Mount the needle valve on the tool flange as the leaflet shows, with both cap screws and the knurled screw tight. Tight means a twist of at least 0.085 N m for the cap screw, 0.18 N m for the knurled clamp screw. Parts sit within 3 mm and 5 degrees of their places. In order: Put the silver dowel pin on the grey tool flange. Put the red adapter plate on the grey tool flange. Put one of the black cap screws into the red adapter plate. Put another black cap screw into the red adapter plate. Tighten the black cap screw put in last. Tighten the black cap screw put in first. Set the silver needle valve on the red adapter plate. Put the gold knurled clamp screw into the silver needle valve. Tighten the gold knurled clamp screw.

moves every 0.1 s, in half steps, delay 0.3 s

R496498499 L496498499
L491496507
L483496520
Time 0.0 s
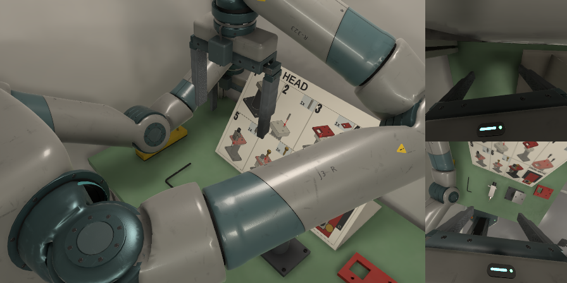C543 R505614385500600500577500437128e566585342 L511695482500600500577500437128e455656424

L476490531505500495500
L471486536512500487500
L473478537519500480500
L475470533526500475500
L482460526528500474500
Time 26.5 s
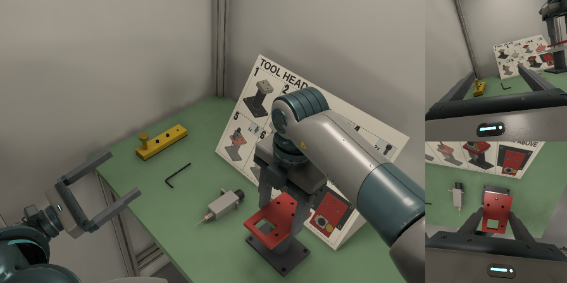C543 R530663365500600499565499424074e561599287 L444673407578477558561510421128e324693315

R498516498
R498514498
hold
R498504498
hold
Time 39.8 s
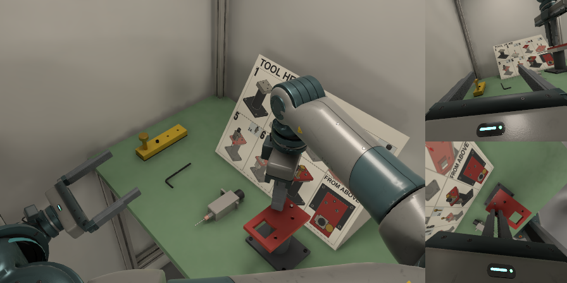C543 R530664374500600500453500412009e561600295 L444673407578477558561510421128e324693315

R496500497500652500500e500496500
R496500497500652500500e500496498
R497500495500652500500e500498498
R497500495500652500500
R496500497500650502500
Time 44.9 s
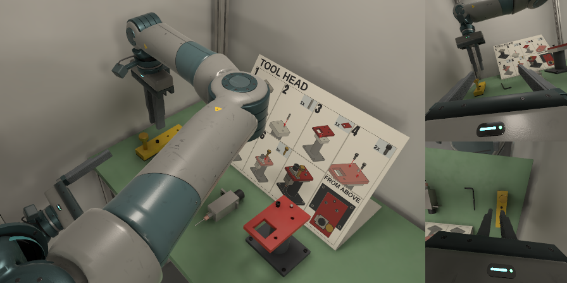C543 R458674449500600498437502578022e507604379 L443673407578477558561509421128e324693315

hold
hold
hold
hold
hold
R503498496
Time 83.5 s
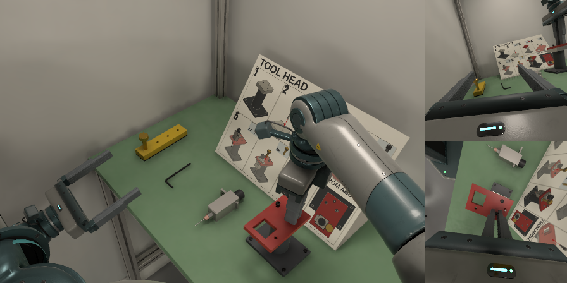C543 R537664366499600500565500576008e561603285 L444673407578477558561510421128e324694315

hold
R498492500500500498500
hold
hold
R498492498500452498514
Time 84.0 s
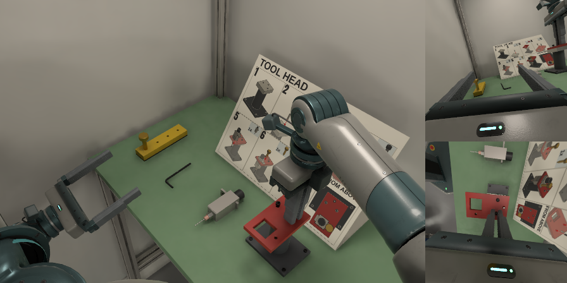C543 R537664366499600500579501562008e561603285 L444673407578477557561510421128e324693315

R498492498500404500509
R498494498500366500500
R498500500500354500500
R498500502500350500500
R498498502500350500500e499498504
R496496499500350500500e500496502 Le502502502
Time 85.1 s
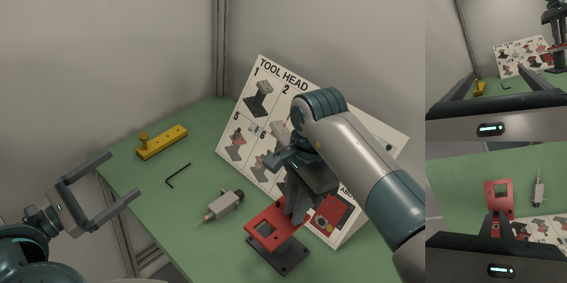C543 R537664366500600499448501586017e561604286 L444674407578477558561510421128e324693315

R498498500500350500500e500498500 Le502496500
R498500500500350500500e500498500
R498498500500348500500e500500502
R496500499500348502500e500502502
R496498499500348502500e500502502
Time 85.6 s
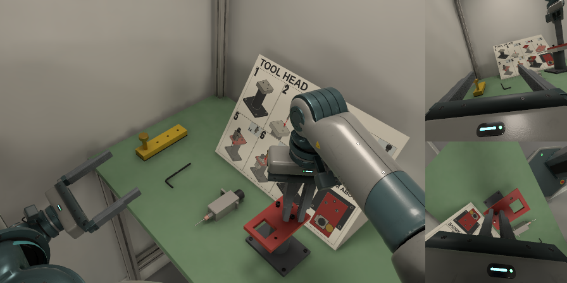C543 R537664366500600499400500497017e561604286 L444673407578477558561510421128e324694316

R496498499500348502500
R496498499500350500500
R496498499500350500500
R498498500500356500500
R498496500500396502500e500496500
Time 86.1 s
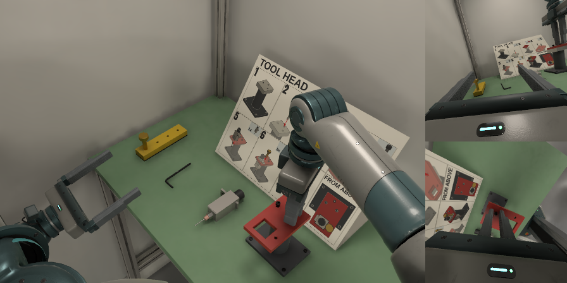C543 R537664366500600499454499411017e561604286 L444673407578477557561510421128e324693315

R498496500500442500500 Le499508504
R498496498500478500500
hold
hold
R496498499
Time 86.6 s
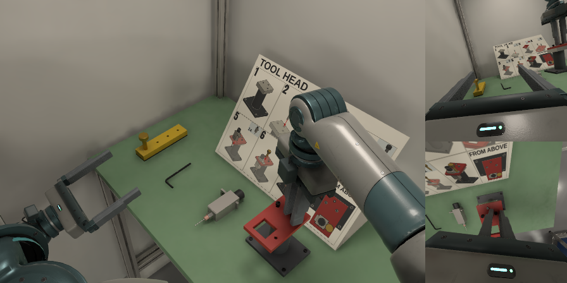C543 R537664366500600499537499407017e561604286 L444673407578477558561510421128e324692315

R496498499500524500483
R496498501500570500500e500494502
R496496501500612500500e500494502 Le502500500
R498498500500638498500e500494502
R498498500500646498500e500498502
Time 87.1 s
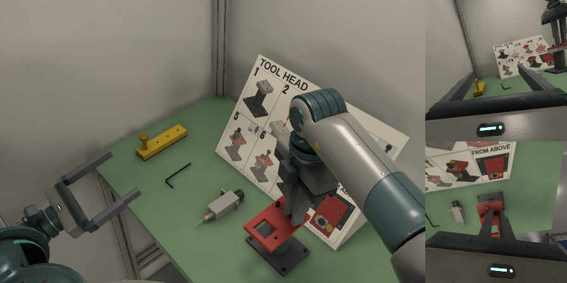C543 R537664366500600499538499407016e561605286 L444673407578477557561510421128e324693315

R498498500500650498500e500498502 Le499506504
R498498500500650498500
R498498500500652500500
R498496500500652500500
R496496499500652500500
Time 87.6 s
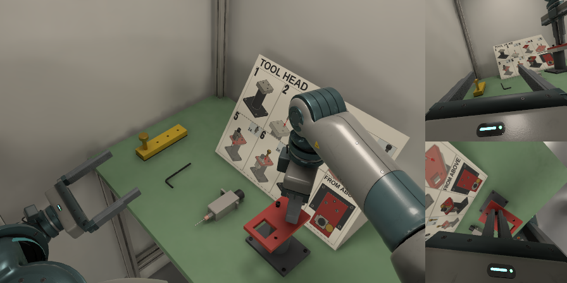C543 R537664366500600499452499412009e561604286 L444673407578477558561510421128e324692315

R496496499498650498500e499496504
R496496499498650498500e500494502 Le500500502
R498496500498650498500e500494502
R498496500500652498500e500498498 Le499510506
R498496500500652498500e500498498
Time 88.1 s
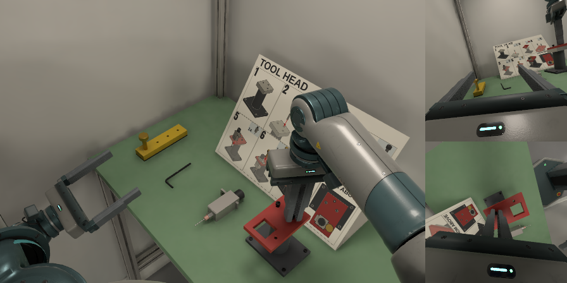C543 R537664366499600500400499499009e561604286 L444673407578477557561510421128e324693315

R498496500500652498500e500500500
R498496498500650500500
R498496500500650500500
R498496500500650500500
R498496500498652498500e502496502
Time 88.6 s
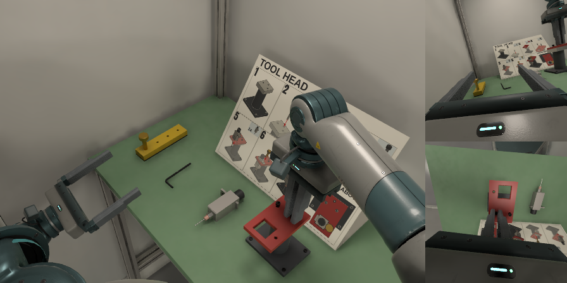C543 R537664366500600500450500587009e561604286 L444673407578477557561510421128e324693315

R498496498498652498500e500494502 Le499508506
R498496498498626498500e499494504
R498496500500580500500 Le502496500
R498494500500538500500
hold
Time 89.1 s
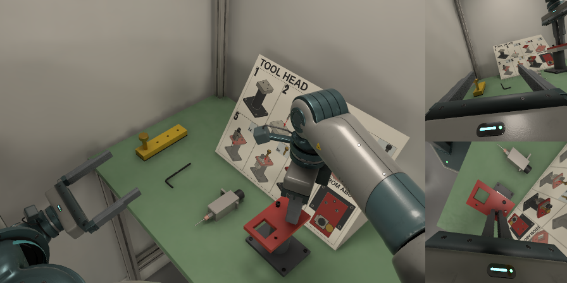C543 R537664366499600500551500586009e561604285 L444674407578477558561510421128e324694315

hold
hold
R498496500500454500515e500494502
R496496499500406500508e500494502
R496496499500368500500e500496500 Le502502502
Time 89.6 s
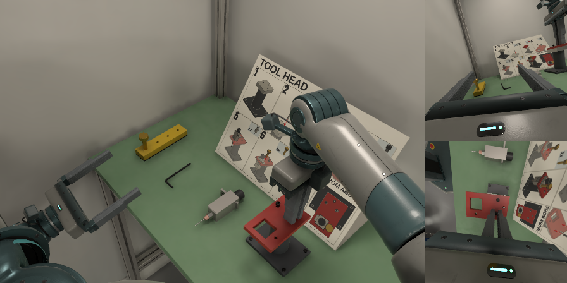C543 R537664366499600500578501563009e561604285 L444673407578477558561510421128e324693315

R494500499500354500500
R496498499500350500500
R496496499502350500500
R498498500502350500500e500498498
R498500498500350500500e500498498 Le502500502
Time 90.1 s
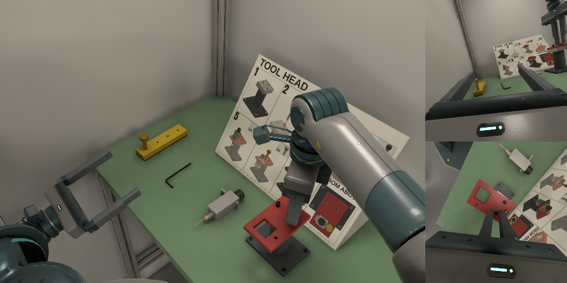C543 R537664366499600499529501596017e561604286 L444674407578477558561510421128e324693315

R498498498500348500500e500496500
R496498499500348500500
R496498499500348502500
R496498499500348502500
R498496500500350502500
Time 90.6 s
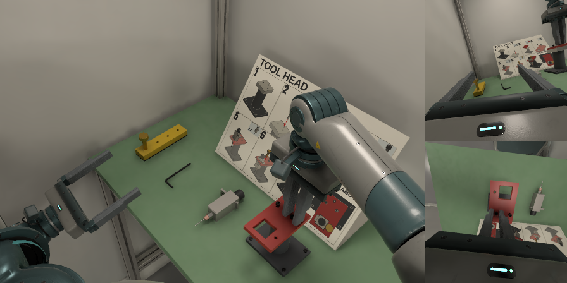C543 R537664366500600499431500572017e561604286 L444673407578477557561510421128e324693315

R498498500502350500500e500498500
R498498500502350500500e500496500 Le499506504
R498498500500348500500e500496502
R498496500500348500500 Le502498500
R498498500500348502500
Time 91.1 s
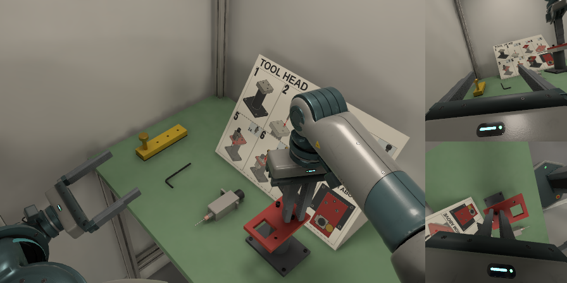C543 R537664366500600499403499475017e561604286 L444673407578477558561510421128e324693315

R498498500500350502500
R498496500500350502500e500498502
R496494501500350500500e502494502
R496492501500348500500e500494502 Le502502502
R496492501500348500500e499496504
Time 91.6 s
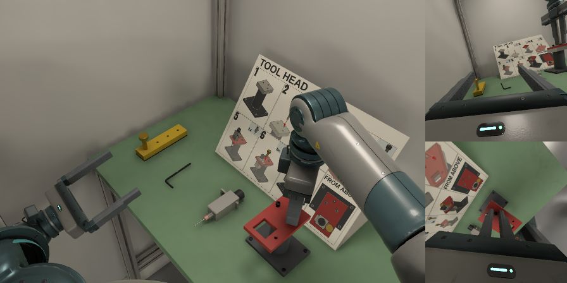C543 R537664366500600499475499403017e561604286 L444673407578477558561510421128e324693315

R498488500500348500500 Le502494498
R498492500500352500500e500498500
R498494498500388500500
R498492500500434500500
R496496499500472500500
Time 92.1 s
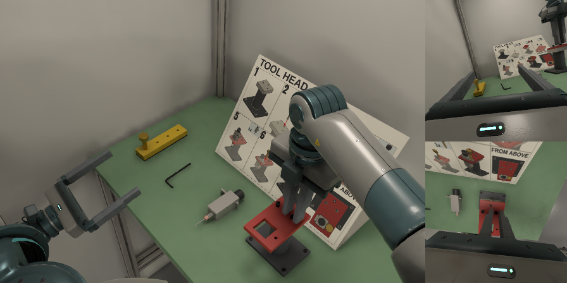C543 R537663366500600499572499431017e561603286 L444673407578477557561510421128e324692315

hold
hold
hold
R498496500500500500483
hold
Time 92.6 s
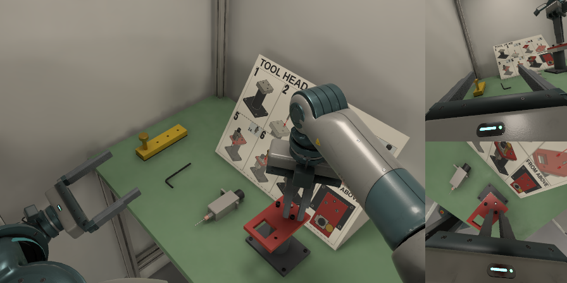C543 R537662366500600499596500474017e561603286 L444673407578477558561510421128e324692315

hold
R498498500
R498500500500518500500
R496506499500560500500
R496510497500604498500
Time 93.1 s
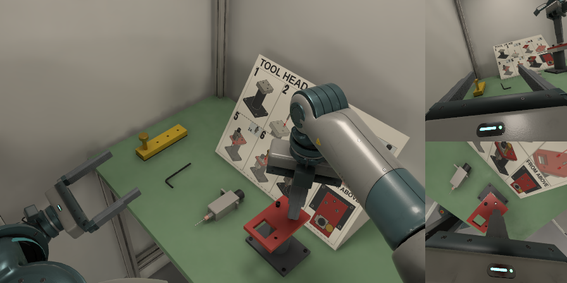C543 R537662366500600499597500474000e561603286 L444673407578477558561510421128e324692315

R496518497500634498500e500506498
R498522498500646498500e501506496
R498528498500650500500 Le499508506
R500536500498652500500
R500542500498652502500
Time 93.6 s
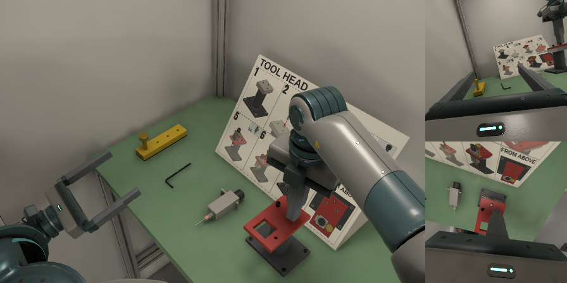C543 R537663366500600500568500427000e561604286 L444673406578477557561510421128e324692315

R500544502498652502500
R500546502498652500500
R500546502498652500500
R502546500498652500500e498520498
R502546500498652500500e499516496 Le500502500
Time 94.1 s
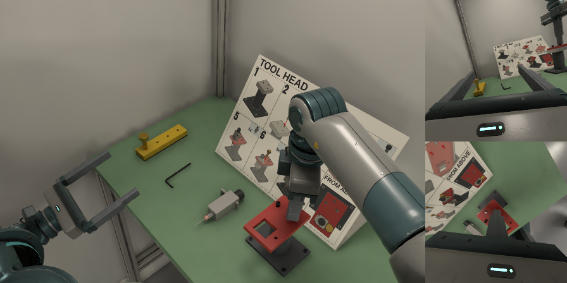C543 R537663366500600500470500405000e561604286 L443673406578476557561510421128e324693315

R504546501498652502500e498516498
R506546501498652502500e501518496 Le497508504
R506546501498652502500e498518500
R506546499498652500500e498518498 Le497508506
R504546499498652500500e498520498
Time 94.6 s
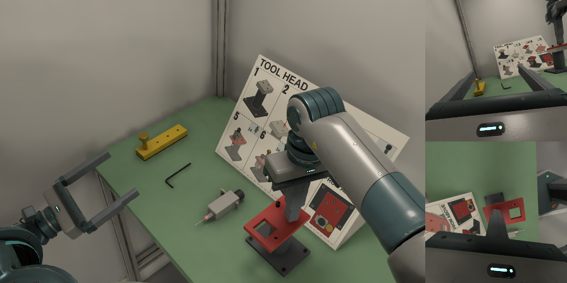C543 R536663366500600500401500490000e561605286 L443673406578476557561510421128e325692315

R503546496498654500500e499520496 Le497506504
R503546496498654502500e499522496
R501546496498652502500e499522496
R499546496498652502500e499520496 Le498504502
R498546498498652502500e498518498
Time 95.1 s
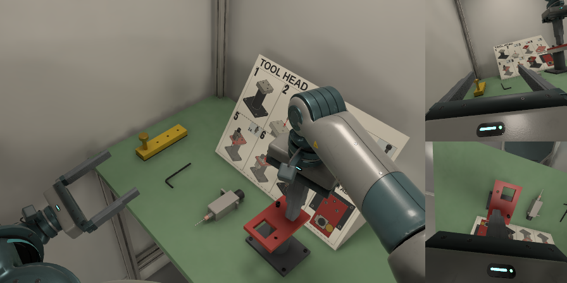C543 R537663366500600500434500575000e561605286 L443673406578476557561509421128e324692315

R496546497498652502500e498518498 Le497506504
R496546499498652502500e498520500
R496544499498640502500e500518500 Le497508504
R494532501498600502500
R494518503
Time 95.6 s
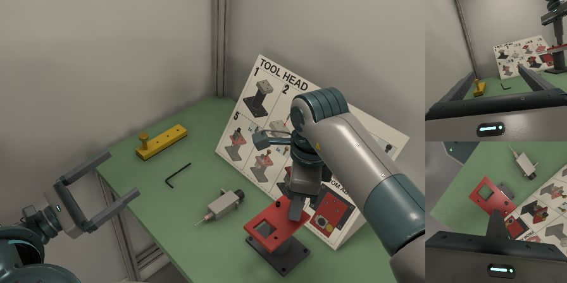C543 R537663366500600501534499594000e561605285 L443673406578476557561510421128e324692315

R493508505498522502500
R493500505
R493498505
hold
hold
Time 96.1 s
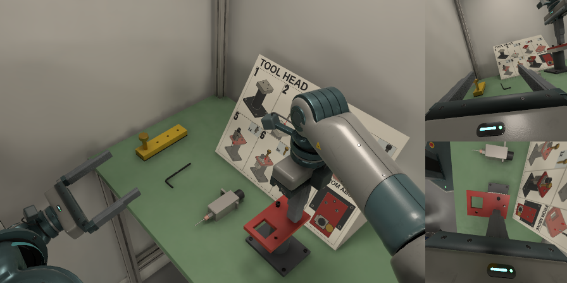C543 R537663365500600499578501563000e561605286 L444673406578477557561510421128e324694316

hold
hold
R498498498
hold
hold
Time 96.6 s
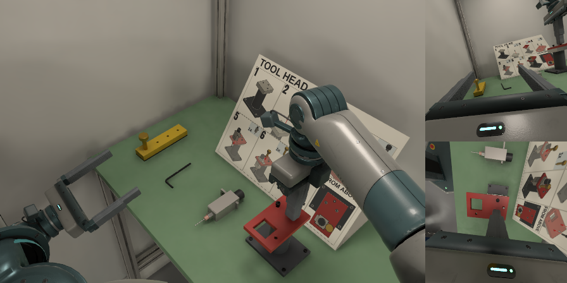C543 R537663366500600499578501563000e561605286 L444673407578477558561510421128e324694316

R500500500
hold
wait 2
R496496499500494500517
R496488497500458500500
R496480497502418500500
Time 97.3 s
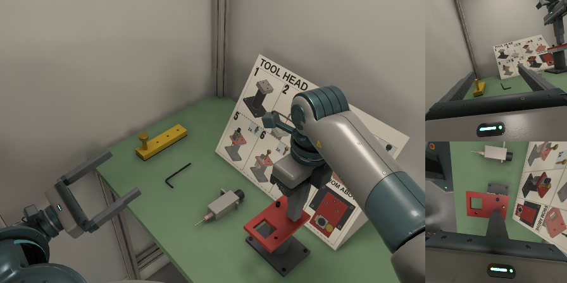C543 R537663366499600499578501563000e561605286 L444673407578477557561510421128e324693315

R498480498502382500500
R498484498502362500500
R496490499500354500500e499498504
R494496503500350500500e499496506 Le502500500
R491498505500350500500e501496508
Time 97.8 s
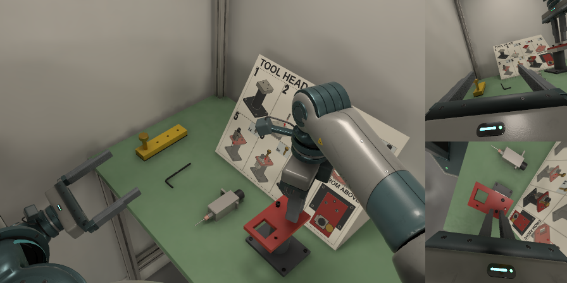C543 R537661366499600500543500590017e561605285 L444673407578477557561510421128e324693315

R491500509500350500500e501500510 Le499506504
R490496511500350500500
R488496513500348500500
R486500512500346502500
R484500514502344502500
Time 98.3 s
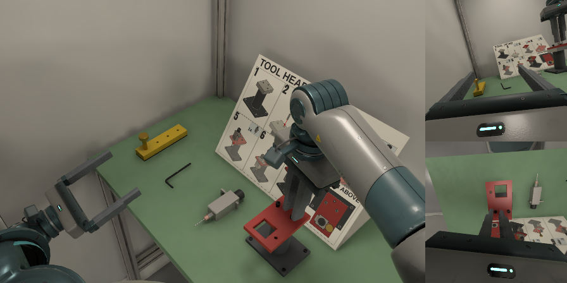C543 R536660367500600499443500582017e561604287 L444673407578477558561510421128e324694316

R482500516502344502500e500502518
R481502518502342500500e499500520
R481500518500342500500e499498524 Le502502500
R484498516500342500500e499500522
R486496514500344500500e499500522 Le502496498
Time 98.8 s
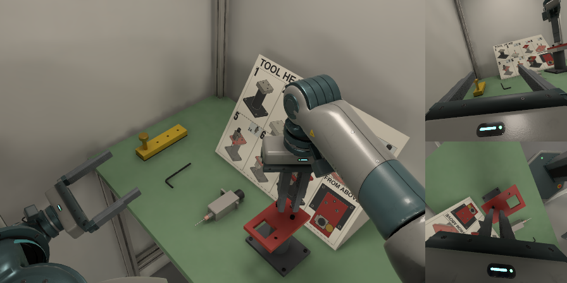C543 R534660370499600499401499488017e561605290 L444673407578477558561510421128e324693315

R488496513500346500500
R490496511500346502500
R491496507500348502500
R493500505500348502500
R495506503500348500500e499502504
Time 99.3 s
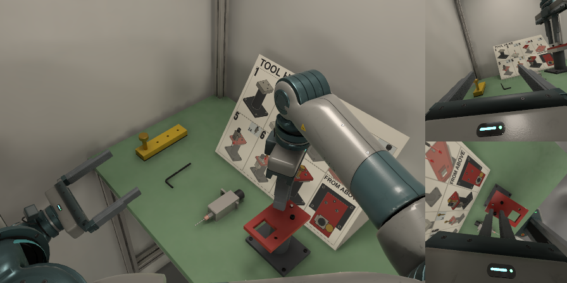C543 R531660373500600499465499406017e561605295 L444673407578477557561510421128e324693315

R497510504502348500500
R498512502502350500500
R498512500500350500500
R496508497500350500500
R496504499500360500500
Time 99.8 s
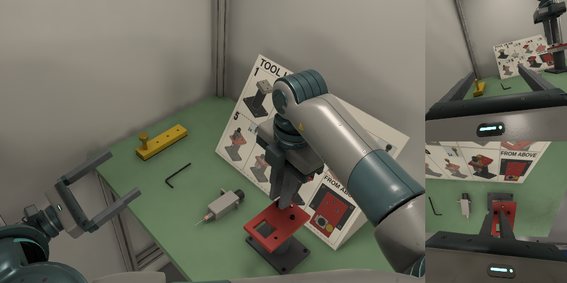C543 R531661374500600500565500424017e560606296 L444673407578477557561510421128e324693315

R496502499500400500500
hold
R498498500
R498498500500494500500
hold
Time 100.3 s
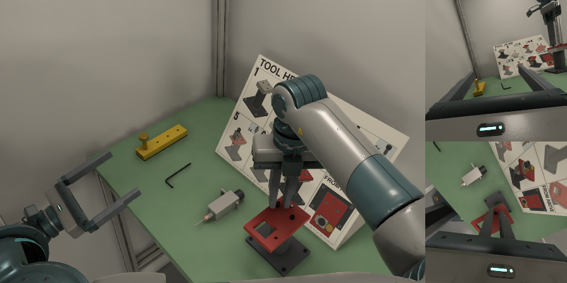C543 R531663374500600500600500506017e560607296 L444673407578477558561510421128e324693315

hold
R498498500500506500483
R496498499500534500500e500494502
R496498499500568498500e500494502
R498498498500606498500e500494500 Le499506504
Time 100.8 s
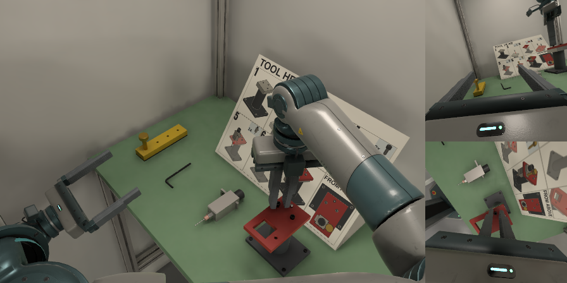C543 R531663374500600500599500511017e560607296 L444673407578477557561510421128e324693315

R498500498500630498500e500498500
R498500498500644498500
R499500496498650498500
R499498496498652500500
R499498496498652500500
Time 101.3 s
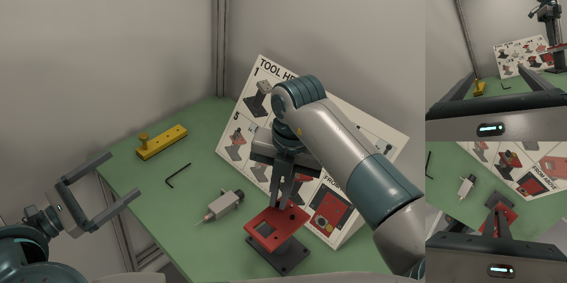C543 R530663374500600500589500454009e560607296 L444673407578477558561510421128e324693315

R499498496498652500500e500498502
R499498496498652498500e500496502
R499498496498652498500e499496504
R499498496498652498500e500498502
R497498495498652498500
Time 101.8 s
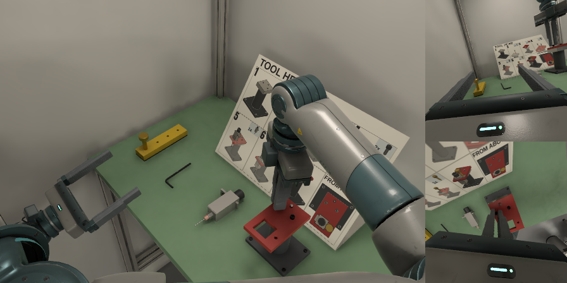C543 R530663374499600500503500400009e560607296 L444673407578477558561510421128e324693315

R496498497498652498500
R496498497498650500500
R496498497500650500500
R496498497500652500500e500498500
R496498497498652498500
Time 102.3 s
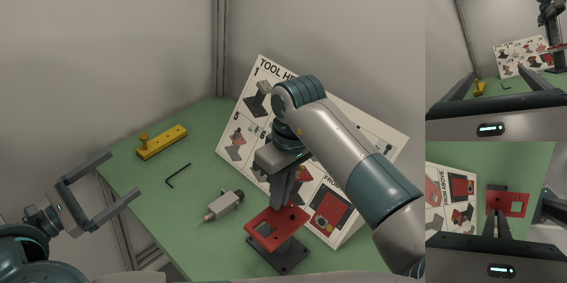C543 R530663374500600499414499448009e560607296 L444673407578477558561510421128e324693315

R495498495498652500500
R494500497498652500500
R494500497498652500500
R494500497498652500500
R494500497498650500500e500498502
